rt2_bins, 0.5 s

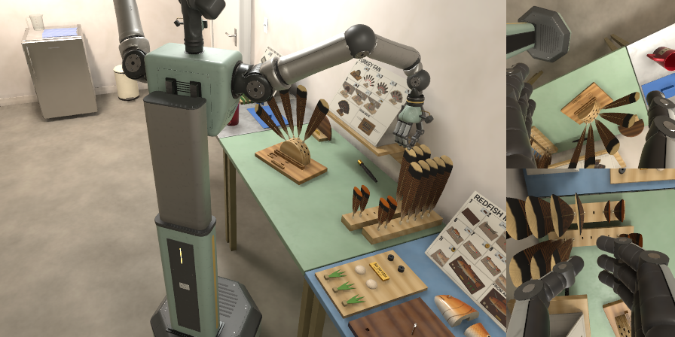R 239 -767 390, -14 -8 -99, -65 76 3, 14, tips 0 -17 145, 23 15 147, 0 15 146, -23 16 147. L 479 199 564, 0 0 -100, 99 16 0, 126, tips 0 76 145, 23 -74 147, 0 -74 147, -23 -74 147. Base. Camera -1193 -636 1120, 80 26 -54, 32 -95 1

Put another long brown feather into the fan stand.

0 108 100 103 126 130 126 225 128 128 128 128 128 128 128 128 128 128 128 128 128 128 128 128 128 128 0 128 128 128 128 128 128 128 128 128 128 128 128 128 128 128
